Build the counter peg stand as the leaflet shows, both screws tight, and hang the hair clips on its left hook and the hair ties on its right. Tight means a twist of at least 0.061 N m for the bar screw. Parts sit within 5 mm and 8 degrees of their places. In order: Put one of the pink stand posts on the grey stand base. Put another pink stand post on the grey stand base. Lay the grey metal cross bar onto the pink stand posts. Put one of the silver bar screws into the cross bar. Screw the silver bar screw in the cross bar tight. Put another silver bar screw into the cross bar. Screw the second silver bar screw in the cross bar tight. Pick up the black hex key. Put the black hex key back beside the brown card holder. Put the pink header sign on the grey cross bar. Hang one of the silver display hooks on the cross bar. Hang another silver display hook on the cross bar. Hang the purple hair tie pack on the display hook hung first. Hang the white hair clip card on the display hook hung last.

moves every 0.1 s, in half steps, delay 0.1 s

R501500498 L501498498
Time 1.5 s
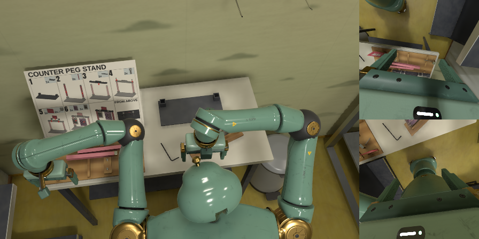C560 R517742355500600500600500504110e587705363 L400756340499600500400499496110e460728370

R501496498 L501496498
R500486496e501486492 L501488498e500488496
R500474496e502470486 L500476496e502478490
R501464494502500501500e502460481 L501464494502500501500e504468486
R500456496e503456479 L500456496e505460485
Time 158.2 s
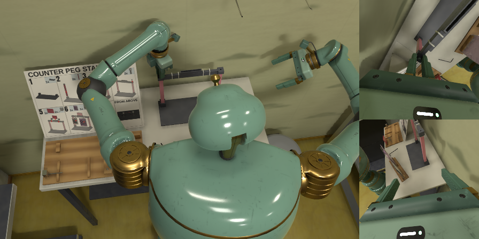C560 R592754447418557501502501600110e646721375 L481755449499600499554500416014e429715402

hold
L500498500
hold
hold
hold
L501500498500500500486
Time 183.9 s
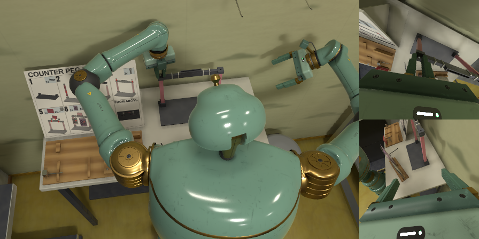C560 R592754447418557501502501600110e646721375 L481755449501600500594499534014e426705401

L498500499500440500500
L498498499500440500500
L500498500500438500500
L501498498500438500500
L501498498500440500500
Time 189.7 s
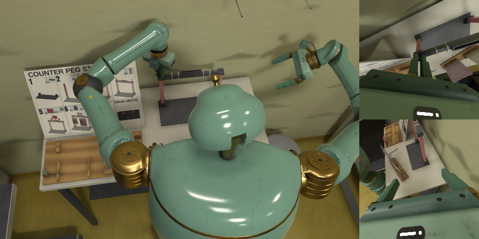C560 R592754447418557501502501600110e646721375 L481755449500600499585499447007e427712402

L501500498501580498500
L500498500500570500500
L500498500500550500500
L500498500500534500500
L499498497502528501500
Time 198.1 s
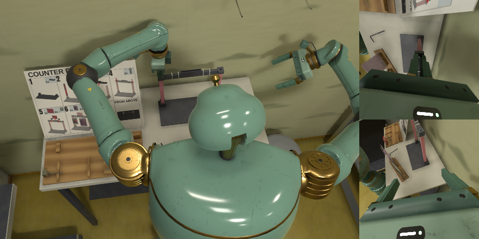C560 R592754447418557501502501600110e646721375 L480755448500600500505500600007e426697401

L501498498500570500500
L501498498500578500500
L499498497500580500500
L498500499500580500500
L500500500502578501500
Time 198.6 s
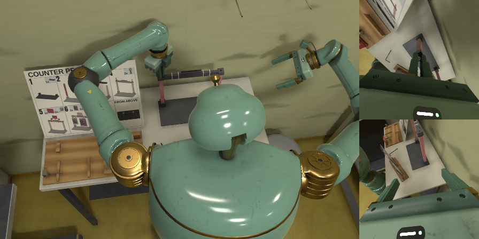C560 R592754447418557501502501600110e646721375 L480755449500600500565500576007e426702401

L501500498502578501500
L501500498500580500500
L501500498500580500500
L501500498500580500500
L501500498500580500500
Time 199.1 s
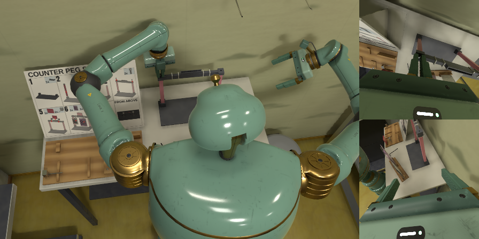C560 R592754447418557501502501600110e646721375 L480755449500600501599500512007e426707401

L500500500500570500500
L500500500500550500500
L501500498500534500500
L501500498500528500500
L501500498500526500500
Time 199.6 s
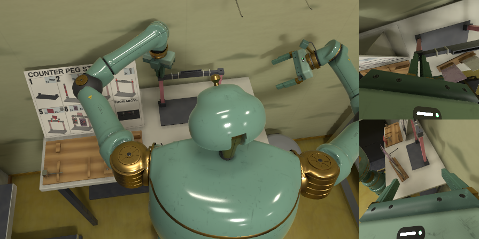C560 R592754447418557501502501600110e646721375 L481755449500600500593500462007e427711401

L500498500500526500500
L500498500500526500500
L501498498500526500500
L499498497500526500500
L501498498500534500500
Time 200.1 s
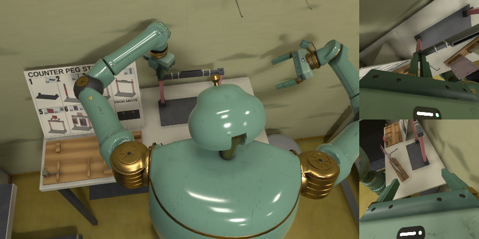C560 R592754447418557501502501600110e646721375 L481755449500600500580500440007e427713402

L500498500500556500500
L500498500500572500500
L501500498500578500500
L501500498500578500500
L501500498500580500500
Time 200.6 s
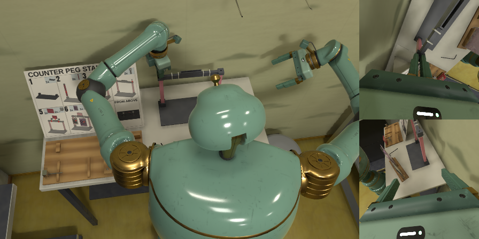C560 R592754447418557501502501600110e646721375 L481754449500600500533500406006e428717402

L501500498500568500500
L498500499500536500500
L498500499500510500500
hold
hold
L500500500500500500515
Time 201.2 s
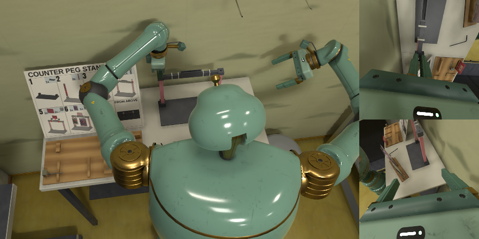C560 R592754447418557501502501600110e646721375 L481754449500600500495500400007e429720402

L500500500500500500507
hold
L499498497
hold
hold
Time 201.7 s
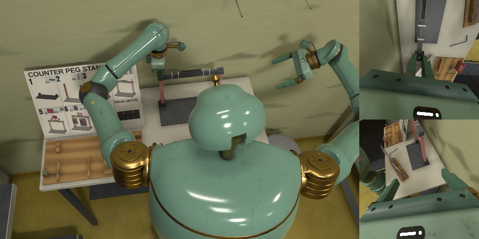C560 R592754447418557501502501600110e646721375 L481755449500600500495500400014e429720402

hold
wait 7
L501498498500490500500
L501498498500466500500
L500500500500446500500
L500500500500440500500
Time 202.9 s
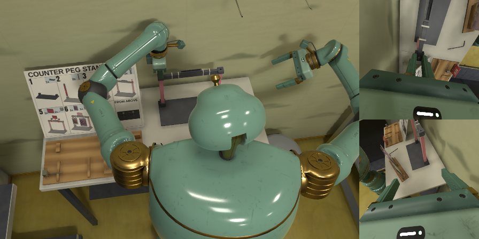C560 R592754447418557501502501600110e646721375 L481754449500600500512500401014e429719402

L501498498500440500500
L501498498500438500500
L501498498500438500500
L501500498500440500500
L501498498500440500500
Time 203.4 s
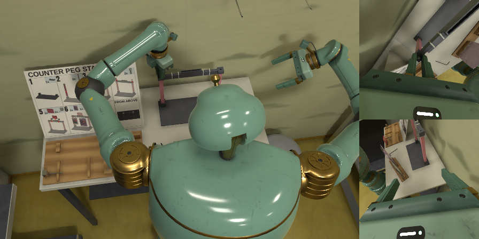C560 R592754447418557501502501600110e646721375 L481754449500600500565499424014e428714402

L498498499500438500500
L498498499500438500500
L499500497500440500500
L501498498500440500500
L500500500500438500500
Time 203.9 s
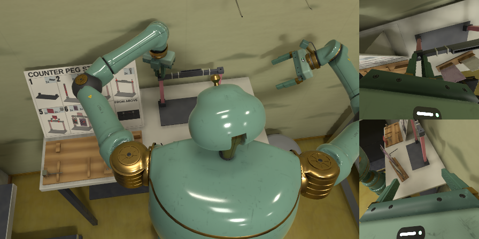C560 R592754447418557501502501600110e646721375 L481755449500600500596500472014e427710401

L500498500500438500500
L501498498500440500500
L501498498500440500500
L500500500500438500500
L500498500500438500500
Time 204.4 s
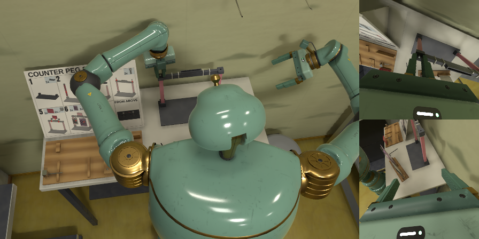C560 R592754447418557501502501600110e646721375 L481755449500600500596500529014e426706401

L499498497500440500500
L499498497500440500500
L501500498500438500500
L500500500500438500500
L500498500500438500500
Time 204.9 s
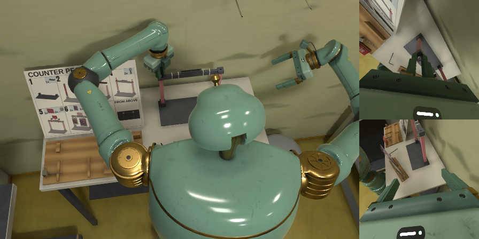C560 R592754447418557501502501600110e646721375 L480755448500600500564500577014e426702401

L499498497500440500500
L501498498500440500500
L501500498500438500500
L500498500500448500500
L498498499500472500500
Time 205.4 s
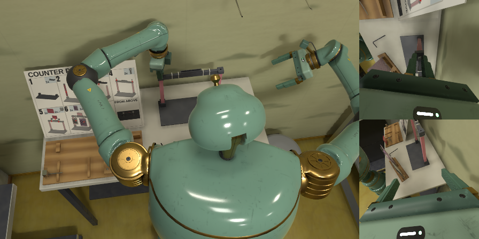C560 R592754447418557501502501600110e646721375 L480755448500600500512500599014e426698401

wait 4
L501500498
hold
hold
L500498500500500500486
hold
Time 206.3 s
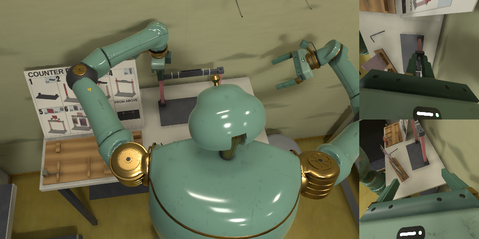C560 R592754447418557501502501600110e646721375 L480755448500600500504500600014e426697401

hold
hold
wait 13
L501498498500512500500
L501498498500544500500
L501498498500570500500
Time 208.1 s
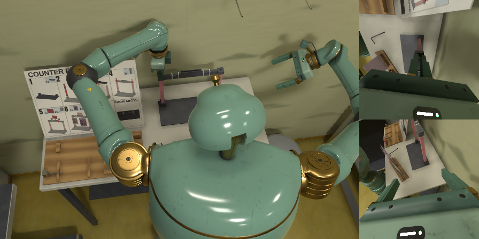C560 R592754447418557501502501600110e646721375 L480754448500600500512500599007e426698401

L500500500500578500500
L500500500500578500500
L501500498500578500500
L501500498500580500500
L501500498500580500500
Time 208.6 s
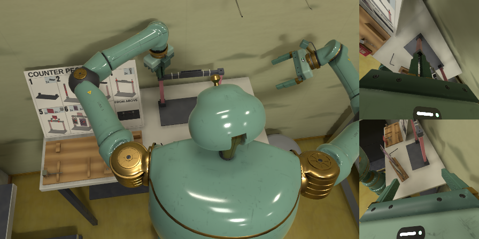C560 R592754447418557501502501600110e646721375 L480754449500600500575500566007e426703401

L500500500500580500500
L500498500502572501500
L501498498500550500500
L501500498500534500500
L501500498501526498500
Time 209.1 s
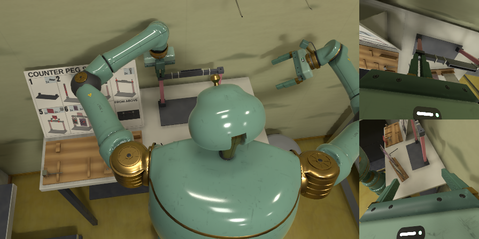C560 R592754447418557501502501600110e646721375 L481754449500600500599500511007e427707402

L501500498501526498500
L501500498500526500500
L501498498500526500500
L500498500500526500500
L500500500500526500500
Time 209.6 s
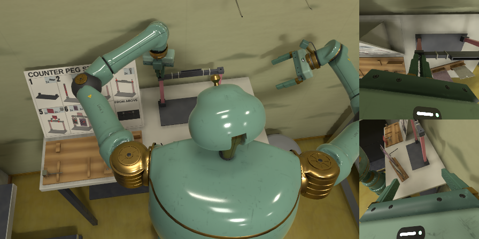C560 R592754447418557501502501600110e646721375 L481754449501600500599499486006e426709401

L501500498500534500500
L501500498500554500500
L501498498500572500500
L500498500500480500500
hold
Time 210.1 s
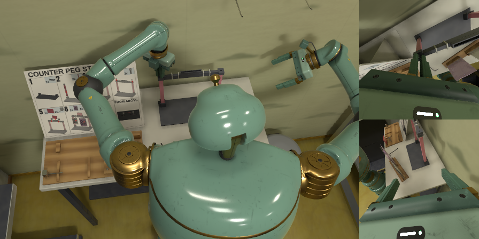C560 R592754447418557501502501600110e646721375 L481754449500600500586500448007e427712402

hold
hold
hold
L501498498500500500515
L501498498500500500508
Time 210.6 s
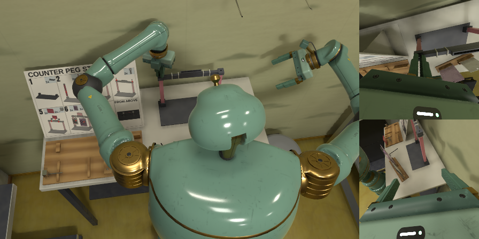C560 R592754447418557501502501600110e646721375 L481754449500600500595500469010e427711402

hold
hold
hold
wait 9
L500500500500490500500
L500500500500466500500
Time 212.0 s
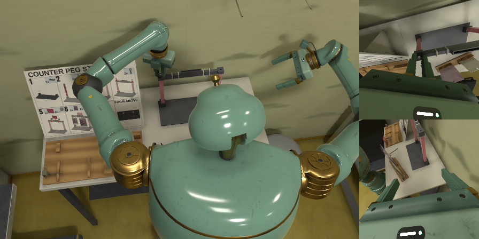C560 R592754447418557501502501600110e646721375 L481754449500600500595500469014e427710402

L498500499500446500500
L499498497500440500500
L501498498500438500500
L501498498500438500500
L500498500500438500500
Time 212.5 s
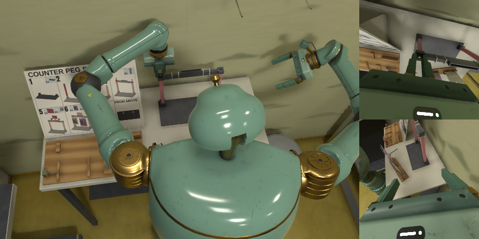C560 R592754447418557501502501600110e646721375 L480755449500600500599500514014e426707401

L501498498500440500500
L500498500500440500500
L498500499500448500500
L499500497500472500500
hold
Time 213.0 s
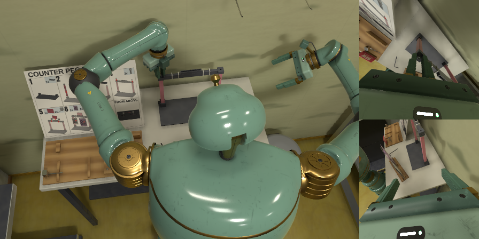C560 R592754447418557501502501600110e646721375 L480754449500600500577500564014e426703401

hold
L500498500
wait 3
L500498500500500500486
hold
hold
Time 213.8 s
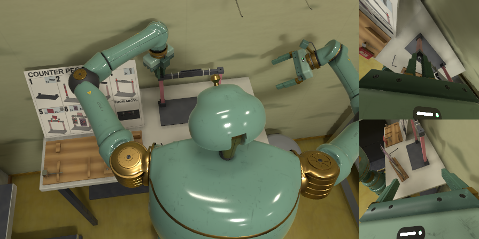C560 R592754447418557501502501600110e646721375 L480754449501600500575500567011e426703401

L499500497
hold
hold
hold
hold
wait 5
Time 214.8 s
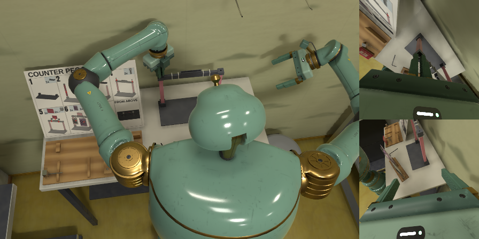C560 R592754447418557501502501600110e646721375 L480754449501600500575500567006e426703401

hold
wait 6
L501500498500504500500
L501500498500512500500
L501500498500518500500
L500500500500522500500
